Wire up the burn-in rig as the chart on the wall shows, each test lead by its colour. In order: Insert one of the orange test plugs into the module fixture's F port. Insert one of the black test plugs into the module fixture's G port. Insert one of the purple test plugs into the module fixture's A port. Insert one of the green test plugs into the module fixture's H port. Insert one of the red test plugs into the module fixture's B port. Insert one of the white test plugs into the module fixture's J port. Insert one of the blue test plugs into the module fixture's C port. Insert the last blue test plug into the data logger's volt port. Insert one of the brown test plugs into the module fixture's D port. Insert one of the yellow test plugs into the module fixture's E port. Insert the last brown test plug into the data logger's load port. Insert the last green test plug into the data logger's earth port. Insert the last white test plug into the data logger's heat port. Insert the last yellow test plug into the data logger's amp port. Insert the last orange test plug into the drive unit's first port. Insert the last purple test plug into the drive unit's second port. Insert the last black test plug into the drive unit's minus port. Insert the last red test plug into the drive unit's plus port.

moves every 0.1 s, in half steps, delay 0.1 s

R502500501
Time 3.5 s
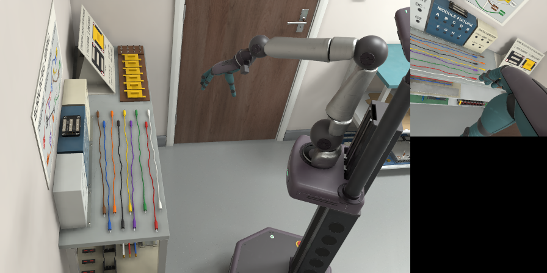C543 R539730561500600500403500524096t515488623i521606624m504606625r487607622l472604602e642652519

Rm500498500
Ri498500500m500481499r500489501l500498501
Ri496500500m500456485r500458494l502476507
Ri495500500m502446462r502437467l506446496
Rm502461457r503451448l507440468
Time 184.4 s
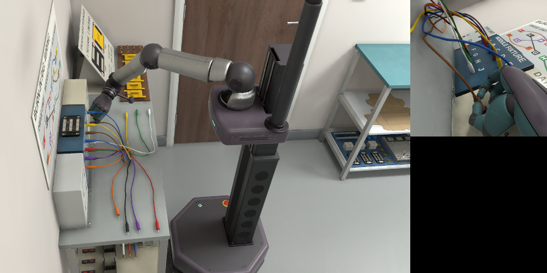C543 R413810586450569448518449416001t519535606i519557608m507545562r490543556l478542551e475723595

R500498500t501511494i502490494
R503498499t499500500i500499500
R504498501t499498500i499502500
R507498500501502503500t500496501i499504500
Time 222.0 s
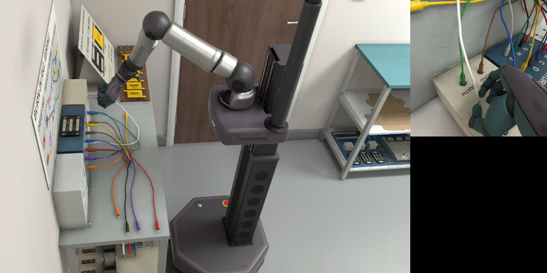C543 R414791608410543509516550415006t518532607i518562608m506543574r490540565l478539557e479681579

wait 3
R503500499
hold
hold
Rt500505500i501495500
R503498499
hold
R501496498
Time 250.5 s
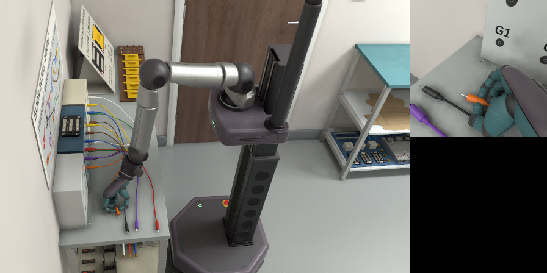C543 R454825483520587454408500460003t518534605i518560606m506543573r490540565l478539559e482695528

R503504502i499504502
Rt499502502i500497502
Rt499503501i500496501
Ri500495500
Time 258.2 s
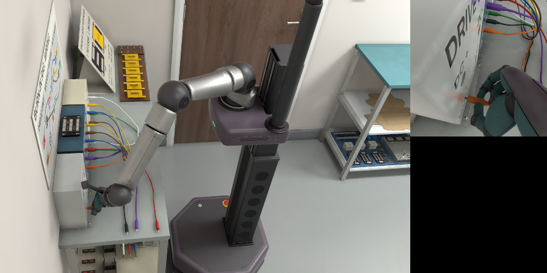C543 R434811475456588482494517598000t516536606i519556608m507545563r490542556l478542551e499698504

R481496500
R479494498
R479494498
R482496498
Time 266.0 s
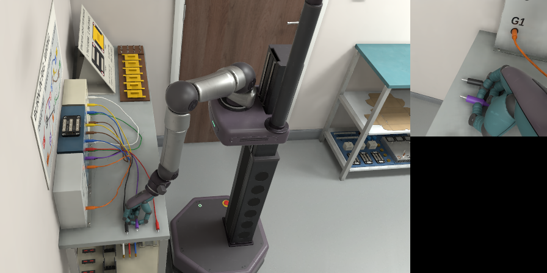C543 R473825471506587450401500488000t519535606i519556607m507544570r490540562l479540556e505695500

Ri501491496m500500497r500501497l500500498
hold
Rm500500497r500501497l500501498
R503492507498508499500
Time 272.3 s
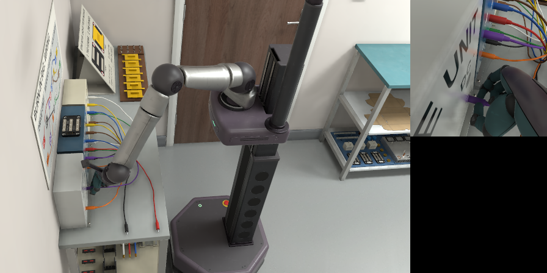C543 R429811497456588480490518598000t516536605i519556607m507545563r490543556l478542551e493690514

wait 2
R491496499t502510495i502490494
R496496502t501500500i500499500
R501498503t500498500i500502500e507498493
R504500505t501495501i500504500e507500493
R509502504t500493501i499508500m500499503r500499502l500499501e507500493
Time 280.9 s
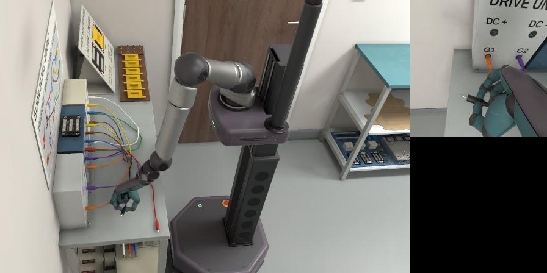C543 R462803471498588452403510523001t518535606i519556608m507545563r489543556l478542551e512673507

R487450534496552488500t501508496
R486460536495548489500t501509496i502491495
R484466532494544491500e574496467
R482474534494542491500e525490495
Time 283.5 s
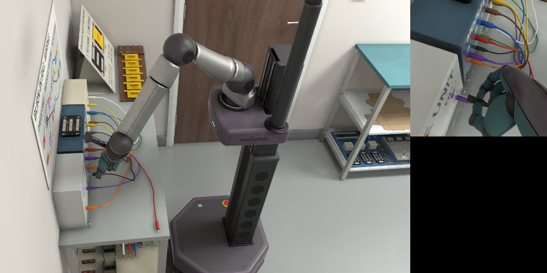C543 R436792498467587464489534593001t518535606i519556608m507545563r489543556l478542551e501668522

R492500502
R490498501499494502500
R490498501
R490498501
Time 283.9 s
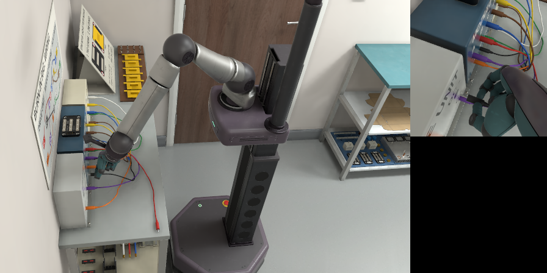C543 R434792498467587462484534593001t518535606i519556608m507545563r489543556l478542551e500668522

R492498502
R494498501
R494498501
hold
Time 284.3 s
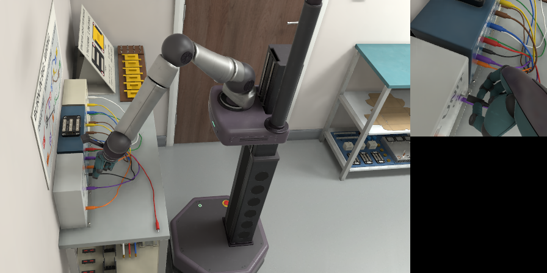C543 R432792498467586462484534592001t518535606i519556608m507545563r489543556l478542551e499668523

hold
hold
hold
R497498501t501507497i501493496m500499501r500500501l501500501
R496498499t501509496i501491495m500499500
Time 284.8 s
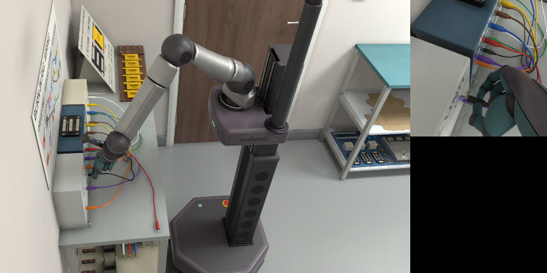C543 R432792498467586462484534592001t518535606i519556608m507545564r489543556l478542551e499669523

R496498499t502511495i502490494
R493498500t502513494i502488493r500500499l500500499
R491498499t502514493i503486492m500501499
R489496498t503516491i502484489r500501499
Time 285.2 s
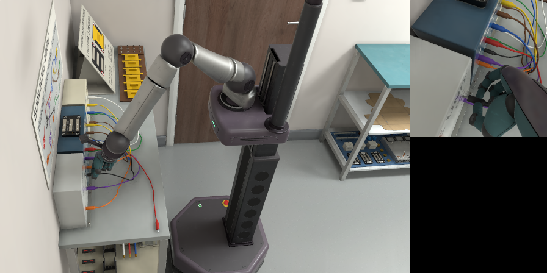C543 R431792498467587462484534593000t518536606i522557609m507544564r490542557l478542551e499669523

R488496497t503518490i501482486
R488496500t504519488i504481485
R487496501i504481486
R484496499
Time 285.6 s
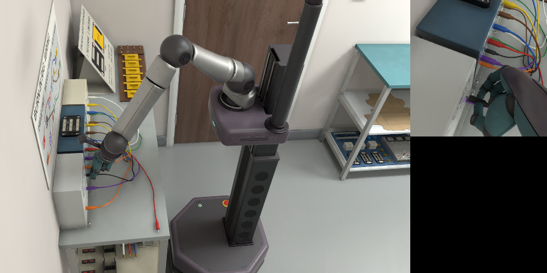C543 R430792497467587462484534593000t517536606i518556608m507545563r490543556l478542551e498670524

R482496498
R482496498
R481494497
hold
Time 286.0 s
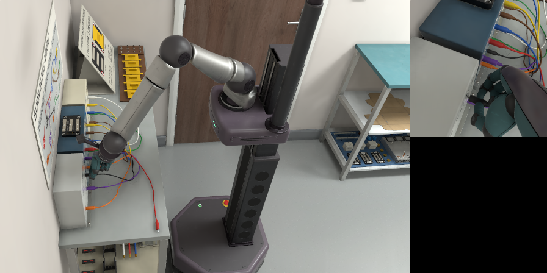C543 R429792497467587462484534593000t516536606i519556608m507545563r490543556l478542551e497670524

hold
hold
R493496500t504515492i503485490
R496498502t502505498i501494497
R499498504t500499500i500501500
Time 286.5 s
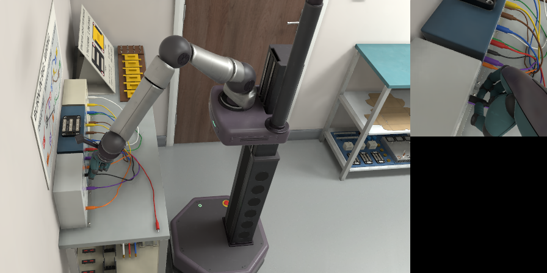C543 R429792497467587462484534593000t516536606i519556608m507545563r490543556l478542551e497671524

R502500504t500497500i500503500
R504500505t500495500i499505500
R508502505t501492500i499509499m500499505r500498503l500498504
R516500505t501492501i499506500m500498507r500499503l500499503
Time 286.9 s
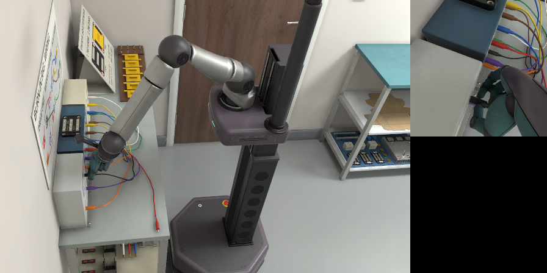C543 R428792497467586462484534592007t516532606i518561608m507545563r490543556l478542551e497670524

R520498506t502498501i500503500m500498507r500498506l501498506
Rm500500506r500499503l501499504
Rl500500503
R505498503t500501500m500500503r500500502l500500502
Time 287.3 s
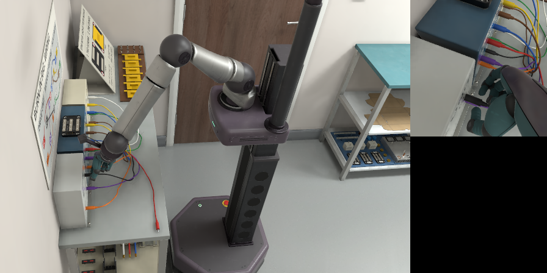C543 R431792497467586462484534592012t518528607i518566608m507543572r490541562l478539557e498669524

hold
Rr500500502
Rr500500502l501500501
R502496504r500500502
R512484508501494503500e517484497
R525470514502484504500e530468498
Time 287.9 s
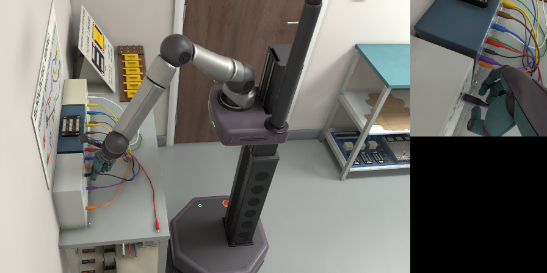C543 R431792497467586462484534592011t518529607i518566608m507543574r490541565l479539559e498669524

R543460511503472507500
R559460505504462508500
R569470493505456511500
R577482481505452511500
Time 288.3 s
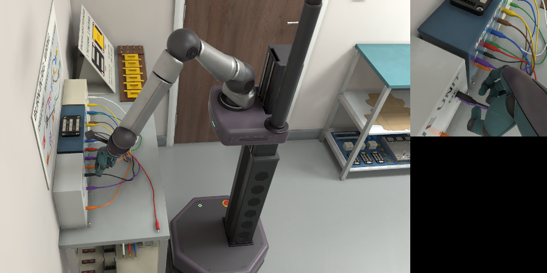C543 R436787498469586459472532590011t518529607i518566608m507543574r490541565l479539559e504663523

R581492472505452511500
R584496467505452511500
R588498464505452511500
R589498463505450511500e614502424
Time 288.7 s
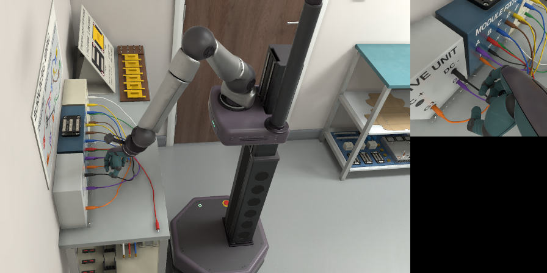C543 R448785494475586455448527581011t518529607i518566608m507543574r490541565l479539559e516658518

R586498463505452511500e620510426
R584498467506456509500e597506447
R581500467506458509500
R581504467506456509500
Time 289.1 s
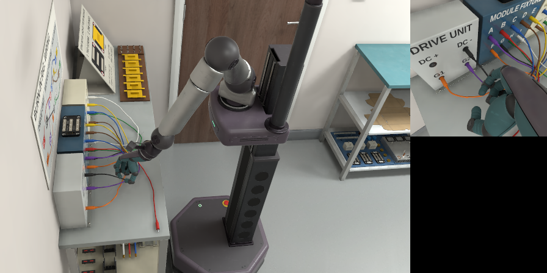C543 R462785488483586452427521565011t518529607i518566608m507543574r490541565l479539559e533658507

R581510464505452511500
R580516462503450509500
R577524462502448511500
R574532465503448509500
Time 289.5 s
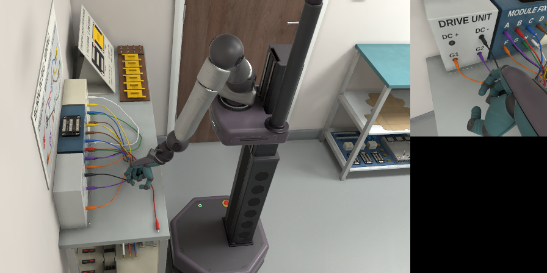C543 R474787483490587452413515546011t518529607i518566608m507543574r490541565l479539559e533656509

R569544468505450511500
R563554470505450511500
R557566475505450511500
R550576478503450509500
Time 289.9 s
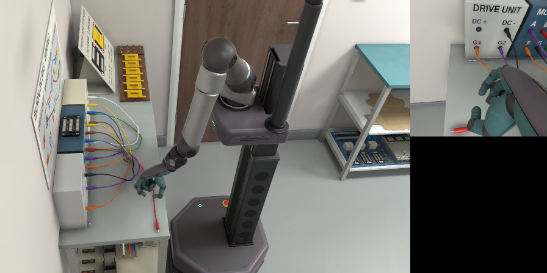C543 R485793477498588453403509521011t518529607i518566608m507543574r490541565l479539559e528660507

R546584480503452509500
R541592481503452509500e466598449
R534592484503458509500
R525586490503466507500
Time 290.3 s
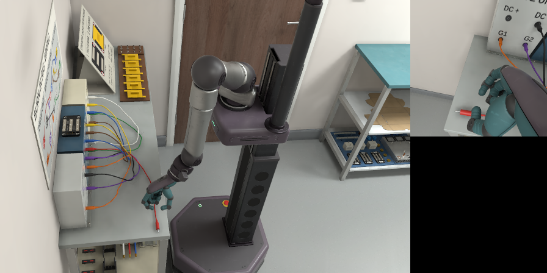C543 R493806473505590456400503494011t518529607i518566608m507543574r490541565l479539559e522673500

R518564495501476506500
R509538501
hold
hold
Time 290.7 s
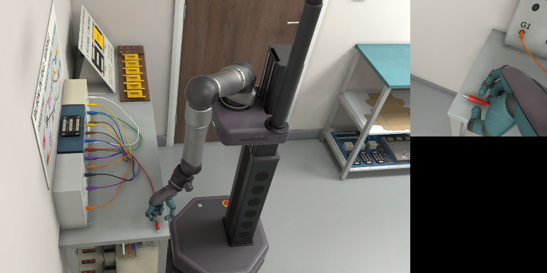C543 R496817472509591459402500480011t518529607i518566608m507543574r490541565l479539559e519685495

hold
R499500502t500501500i500499500
R489514498t500502499i500497499
R479528496t501508497i501493497m500500498r500500498l500500498
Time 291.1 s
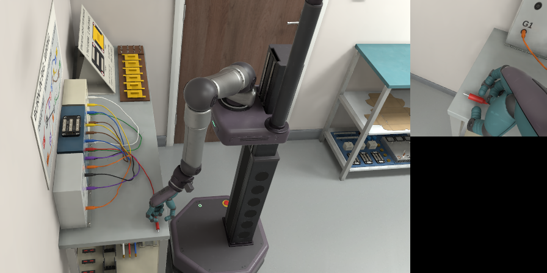C543 R496818472509591459402500478010t518529607i518565608m507543574r490541565l479539559e519686495

R479538496t500503499i500497499m499500500r500499500l500499500
R485540497t500507497i501494497m500500498r500500499l500500498
R493528500t500498501i500500501m500500501r500500501l500500501
Ri499503502r500500501
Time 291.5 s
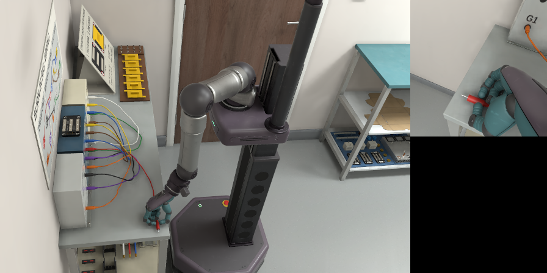C543 R493823471509591459402500478002t518535605i518560606m506543573r490540565l479539559e516691494

Rt499496503
Rt499497502i499504502r500500501
Rt499496502i499504502
Rt499496502i499504502
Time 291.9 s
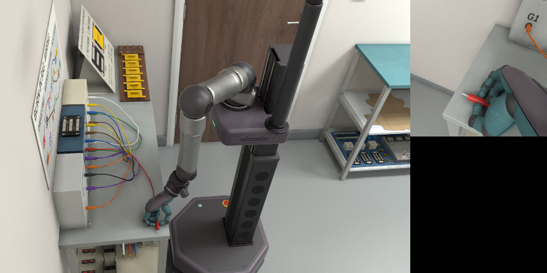C543 R492825471509591459402500478004t518533605i518561607m506543574r490540566l478539559e515693494

Rt499502502i500498502
Rt499503501i500497501
Ri500496501
Rt499504500i500495500
Ri500495500
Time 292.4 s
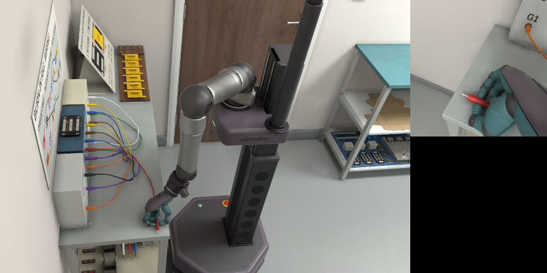C543 R492825471509591458402500478002t518534606i518559608m506543574r490540566l478539559e515692494

Rt499500499i500498499
Rt500504497i501496497m500500498r500500498l501500498
Rt501507495i502493495m500500497r500500497
Rt500508496m500500497r500500497l501500497
